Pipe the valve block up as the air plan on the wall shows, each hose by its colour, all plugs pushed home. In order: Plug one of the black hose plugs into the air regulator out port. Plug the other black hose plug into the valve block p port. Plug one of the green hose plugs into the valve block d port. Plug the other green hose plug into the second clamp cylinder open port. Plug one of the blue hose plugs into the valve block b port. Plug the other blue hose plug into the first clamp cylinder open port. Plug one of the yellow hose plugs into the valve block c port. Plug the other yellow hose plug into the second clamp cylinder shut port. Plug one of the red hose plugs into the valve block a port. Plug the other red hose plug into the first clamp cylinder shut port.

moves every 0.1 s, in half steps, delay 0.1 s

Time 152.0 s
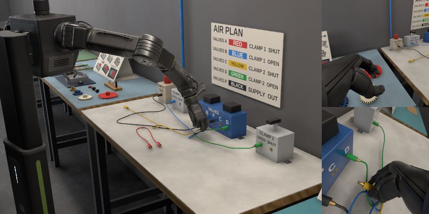C519 R537658652513593533532528410007t511527604i521547606m505547605r491536547l482535543e486566613 L370633800543581460417517447024t513479604i520442605m506442605r492466555l482467550e283564766

R552498525485502527500
R547498526489502522500
R538498523
R531496518
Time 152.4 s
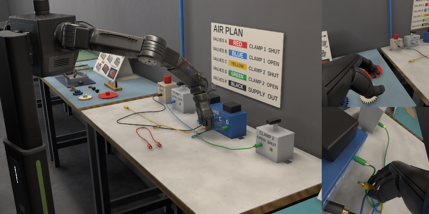C519 R545658655500596526527525407007t511527604i521547606m505547605r491536547l482535543e490570626 L370633800543581460417517447024t513479604i520442605m506442605r492466555l482467550e283564766

R524496512
R520498511
R519500508
R518500510
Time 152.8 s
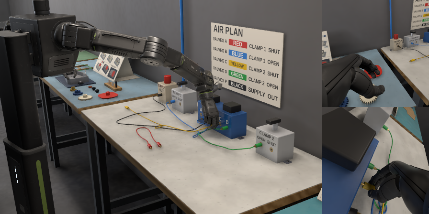C519 R549658657499597526527525407007t511527604i521547606m505547605r491536547l482535543e490571631 L369633800543581460417517447024t513479604i520442605m506442605r492466555l482467550e283564765

R518498510
R518496512
hold
hold
